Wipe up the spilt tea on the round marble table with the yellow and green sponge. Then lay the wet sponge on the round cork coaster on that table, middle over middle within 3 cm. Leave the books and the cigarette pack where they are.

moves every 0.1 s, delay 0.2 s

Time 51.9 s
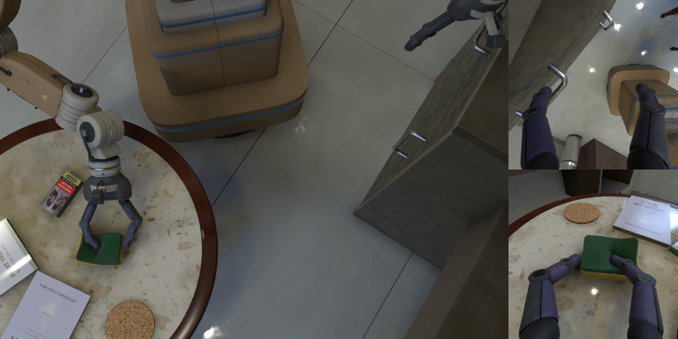C576 R429759276503550413400499496044t500474645i500534647e372717363 L588703360500600500402500479126t500575646i500426647e592620414

R492505516t500503501
hold
Rt500505500
R499499500500500500500t500505500i500500501
Rt500506500i500501501
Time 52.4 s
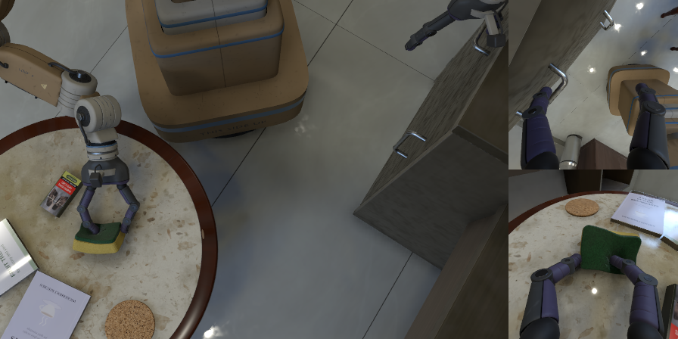C576 R427759283504550413400499495043t500475646i500534646e369717365 L588703361500600500402500479126t500575646i500426647e592620415

R500501501t500506500
Rt500507499
Rt500507499i500499500
Rt500507499i500499500
Rt500506499i500499500
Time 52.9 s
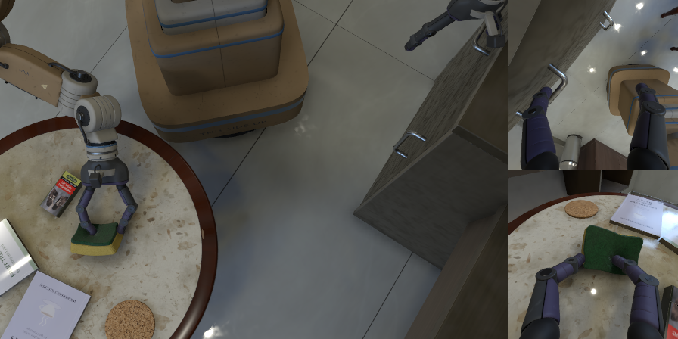C576 R427759282503549413400498495040t500481647i500538647e369717365 L588703360500600500402500479126t500575646i500426647e592620415

Rt500503499i500496500
Rt500505498i500491499
R499498503t500500499i500494500
R499490504t500482503i500506502
R497484506501500498500t500461501i500521501
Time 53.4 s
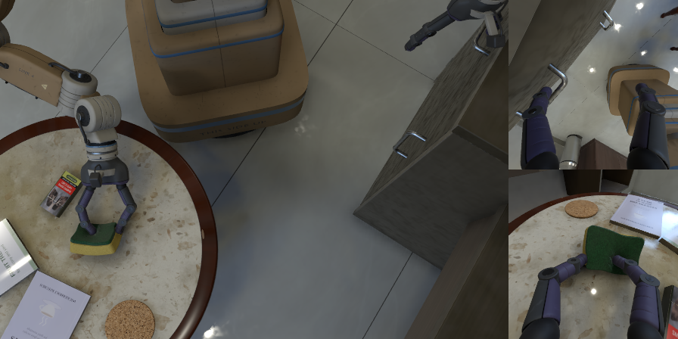C576 R427758282503549413400498495037t500484646i500537646e369717365 L588703360500600500402500479126t500575646i500426647e592620415

R495482508t500461499i500524500
R492484510t500472497i500523498
R490486512t500487498i500515498
R488489513500500499500i500504499
R488491514i500499500
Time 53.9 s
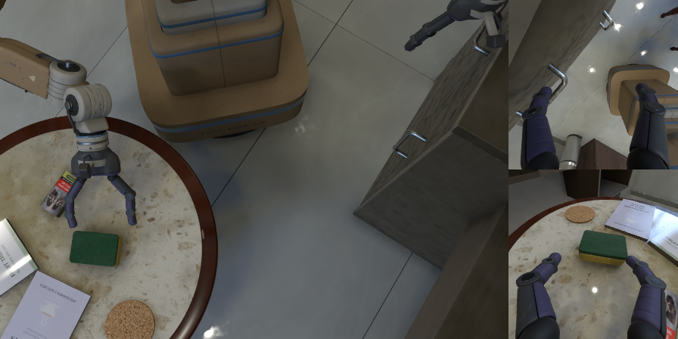C576 R423751287504550414400500495110t500438646i500564647e363713367 L588703360500600500402500479126t500575646i500426647e592620415

R490493511i500497500
hold
R499498502
Rt500501500
hold
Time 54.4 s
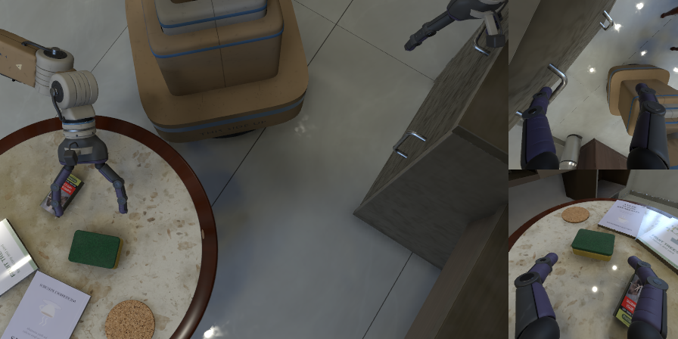C576 R419748291504550414400501495110t500436646i500563646e358711369 L588703360500600500402500479126t500575646i500426647e592620415

R501499501
R501499500e501498497
R502501495500503500500
R503502490500507500500
R505506484500510500500
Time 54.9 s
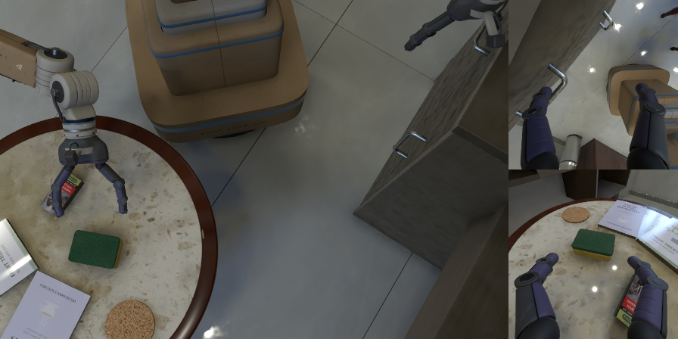C576 R420748289503550414400501497109t500437646i500563646e360711368 L588703360500600500402500479126t500575646i500426647e592620415

R506507479500512500500
R504509479500511500500
R501510481499508500500
R498512483499505501500
R497512485t500505500i500494500
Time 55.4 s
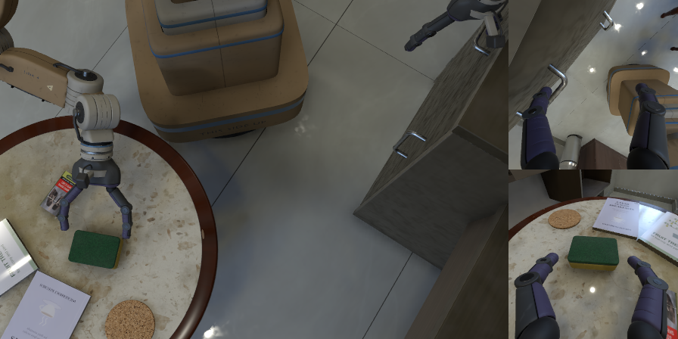C576 R421753279488550414401501515109t500437646i500563646e374717361 L588703360500600500402500479126t500575646i500426647e592620415

R497511487t500511500i500487500
R498509490i500487500
R499505494t500508500i500488500
R499501498t500505500i500494500
Rt500505500i500494500
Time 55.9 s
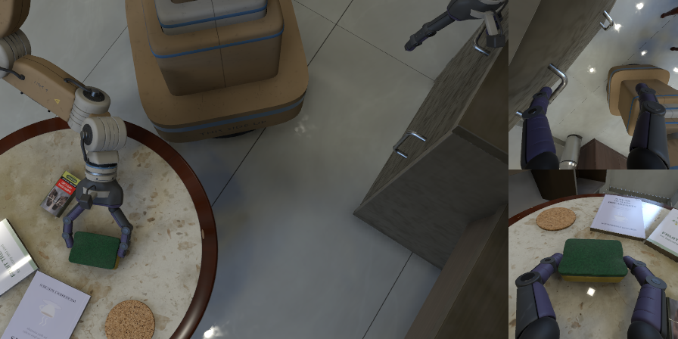C576 R420759272486550414401500517088t500447646i500551646e378720362 L588703360500600500402500479126t500575646i500426647e592620415

R500500500t500507500i500494501
R500500500t500507500
R499500500t500503500i500494500
R499500500t500498500i500495500
Ri500495500
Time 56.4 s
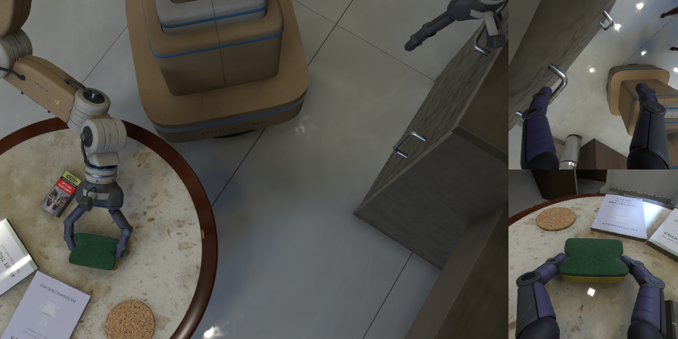C576 R420759272486550414401500516081t500451646i500549646e378721363 L588703360500600500402500479126t500575646i500426647e592620415

Rt500505500i500492500
Rt500512500i500484499
Rt500517499i500477498
Rt500516499i500478498
Rt500515499i500480498
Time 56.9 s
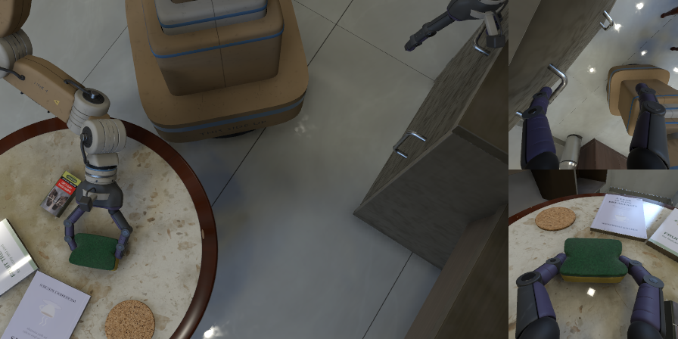C576 R420759272486550414401500516071t500455646i500542646e378721363 L588703360500600500402500479126t500575646i500426647e592620415

Rt500513499i500484498
Ri500486498
Rt500508500i500490499
R500500500t500505500i500493500
R506501497t500504500i500495500
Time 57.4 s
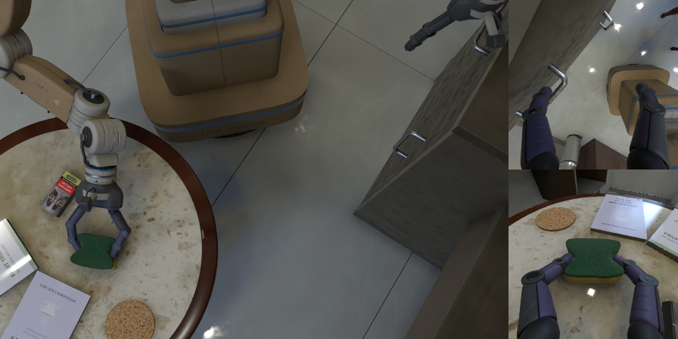C576 R420759272486550414401500516058t500462646i500536646e378721363 L588703360500600500402500479126t500575646i500426647e592620415

R513502494501500499500t500504500i500495500
R518502499t500503500i500494500
R519501508i500493500e513499492
R517500515500500500500t500503500
R513499519i500492499
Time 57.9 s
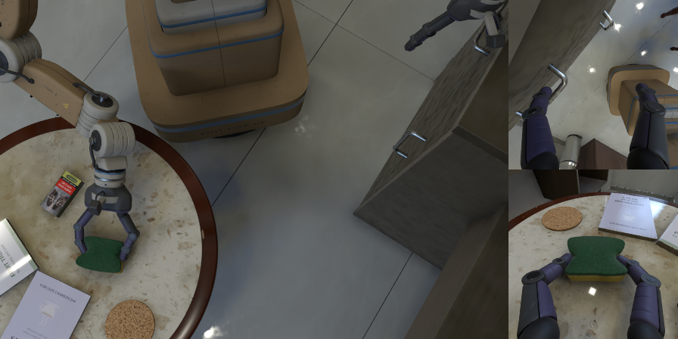C576 R426760272486550415401500517066t500460646i500543647e383721360 L588703360500600500402500479126t500575646i500426647e592620415

R506499522t500503499
R498500522
R490500518
R484500513t500505500
R479500506
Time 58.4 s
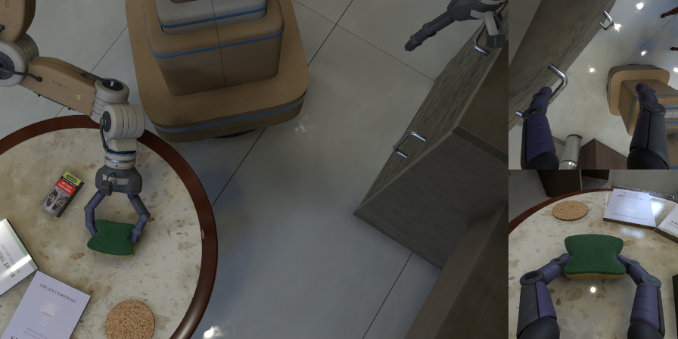C576 R428760281486550415401501516069t500457646i500542647e382719359 L588703360500600500402500479126t500575646i500426647e592620415

R478500500
R479500493e483499509
R481501488e487499508
R487500483
R493500481
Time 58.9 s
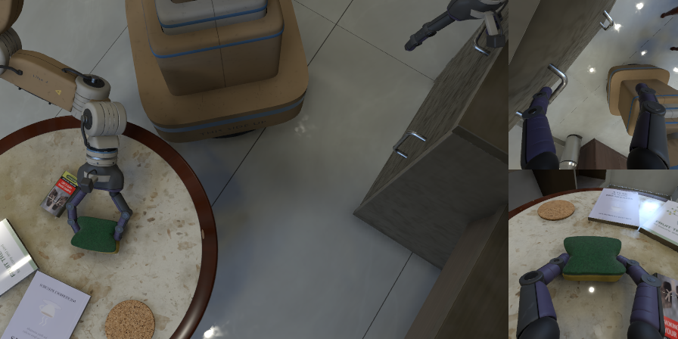C576 R418760279486550415401501517069t500456646i500542647e373718363 L588703360500600500402500479126t500575646i500426647e592620415

R502500481
R509500483
R515500489i500493500
R518499494
R514499498
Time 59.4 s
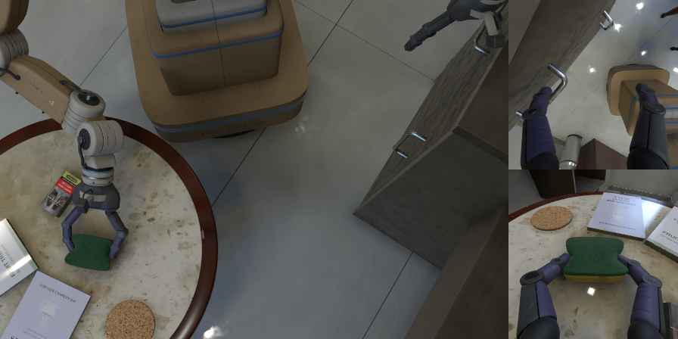C576 R420760270485551415401500517069t500458646i500544646e378720362 L588703360500600500402500479126t500575646i500426647e592620415

hold
R502500501
hold
R501498500
R501490499
